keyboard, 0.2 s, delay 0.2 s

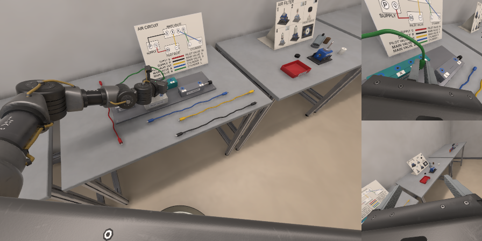R 562 153 255, 36 21 91, 92 6 -38, 110. L -91 538 642, 31 39 87, 94 0 -33, 13. Base. Head 5 54. Camera 656, 0 81 58, 100 0 0

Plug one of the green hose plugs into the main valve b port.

L> x13
